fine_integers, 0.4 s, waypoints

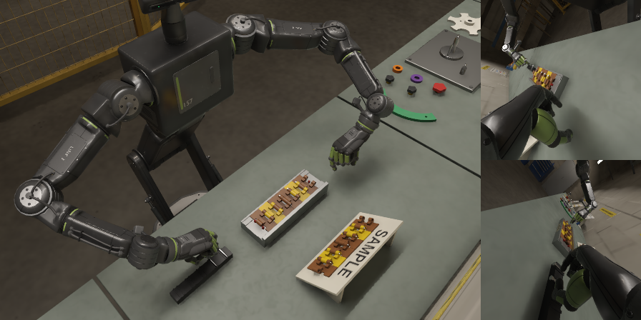R 395 -254 42, 27 25 -93, 1 97 26, 6, tips 18 32 107, 18 62 108, 6 44 74, -10 40 66, -21 39 60. L 467 269 50, 23 -11 -97, 43 90 0, 32, tips 15 -14 124, 15 -79 125, 7 -43 74, -10 -40 66, -21 -40 59. Base. Camera 872 -555 1066, -49 45 -75, 70 72 -3
39510,-25418,4162,705,28443,3712,630,1757,3156,10657,1813,6209,10791,613,4364,7421,-958,4010,6637,-2115,3888,5950,46741,26921,5010,6334,28145,-868,3209,1503,-1419,12423,1533,-7921,12515,661,-4335,7379,-967,-4027,6578,-2097,-3952,5917,0,0,0

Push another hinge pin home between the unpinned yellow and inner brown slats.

39510,-25838,4099,680,28469,3667,679,1759,3109,10658,1810,6188,10786,604,4363,7441,-960,4012,6594,-2078,3895,5935,46748,26931,5012,6334,28146,-866,3243,1499,-1395,12404,1532,-7993,12514,662,-4350,7353,-970,-4029,6539,-2074,-3949,5918,6,-3,0
